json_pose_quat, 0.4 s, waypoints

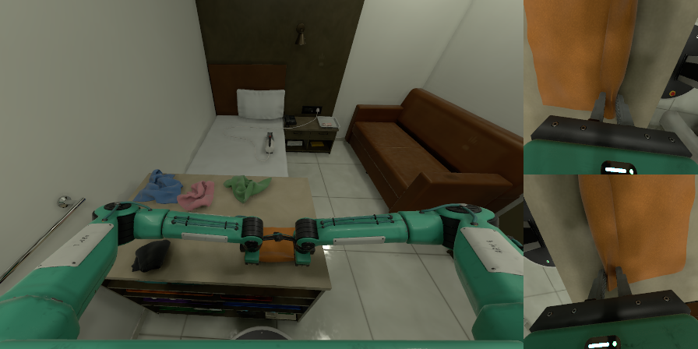R 427 -139 815, 5 0 -100, 100 -4 5, 20. L 431 32 816, 5 1 -100, -100 5 -5, 20. Base. Head 0 42. Camera 137 0 1520, 74 0 -67, 0 -100 0
{"right": {"position": [0.427, -0.139, 0.815], "rotation": [0.015, 0.721, 0.693, 0.018], "gripper": 0.020}, "left": {"position": [0.431, 0.032, 0.816], "rotation": [0.018, -0.691, 0.723, -0.014], "gripper": 0.020}, "base": [0.000, 0.000, 0.000], "head": [0.001, 0.734]}

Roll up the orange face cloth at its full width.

{"right": {"position": [0.433, -0.141, 0.813], "rotation": [0.000, 0.721, 0.693, 0.002], "gripper": 0.010}, "left": {"position": [0.437, 0.032, 0.814], "rotation": [0.003, -0.691, 0.723, 0.001], "gripper": 0.010}, "head": [0.003, 0.734]}
